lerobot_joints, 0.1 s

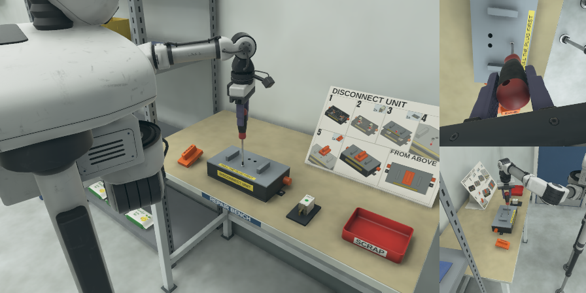R joints -82 112 79 105 -114 -94 -152, 658 191 240, 0 0 -100, -82 -58 0, 33. Torso joints 652. Base. Camera 100 -541 649, 47 74 -48, 83 -55 -3
{"j1.pos": -81.6, "j2.pos": 111.9, "j3.pos": 79.1, "j4.pos": 105.2, "j5.pos": -114.0, "j6.pos": -93.9, "j7.pos": -151.7, "grip.pos": 30, "t1.pos": 652.2, "forward.pos": 0.0, "left.pos": 0.0, "turn_left.pos": 0.0}

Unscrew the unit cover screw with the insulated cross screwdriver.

{"j1.pos": -80.9, "j2.pos": 109.4, "j3.pos": 76.4, "j4.pos": 104.6, "j5.pos": -112.4, "j6.pos": -97.3, "j7.pos": -134.8, "grip.pos": 21, "t1.pos": 652.3, "forward.pos": -0.1, "left.pos": 0.0, "turn_left.pos": 0.0}
